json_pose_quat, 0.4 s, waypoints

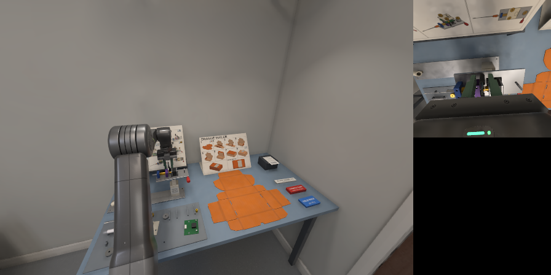R 606 -325 194, 0 0 -100, -41 -91 0, 27. Camera -96 -60 707, 71 -58 -40, -63 -78 0
{"arm": {"position": [0.606, -0.325, 0.194], "rotation": [0.001, -0.977, 0.212, 0.001], "gripper": 0.027}}

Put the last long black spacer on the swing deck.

{"arm": {"position": [0.603, -0.319, 0.239], "rotation": [0.000, -0.977, 0.212, 0.000]}}
